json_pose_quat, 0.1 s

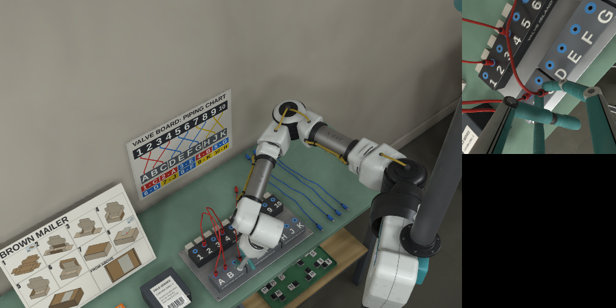R 439 -84 102, 34 -18 -92, -81 45 -38, 39, tips 0 53 155, 10 6 200, -11 6 200. Base. Camera 152 752 1565, 23 -63 -74, -95 -32 -2
{"arm": {"position": [0.439, -0.084, 0.102], "rotation": [0.103, -0.496, 0.846, -0.165], "gripper": 0.039, "thumb": [0.000, 0.053, 0.155], "index": [0.010, 0.006, 0.200], "middle": [-0.011, 0.006, 0.200]}, "base": [0.000, 0.000, 0.000]}

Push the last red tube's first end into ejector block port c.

{"arm": {"position": [0.454, -0.089, 0.092], "rotation": [0.110, -0.508, 0.835, -0.182], "gripper": 0.023, "index": [-0.003, 0.005, 0.196], "middle": [0.003, 0.005, 0.196]}}
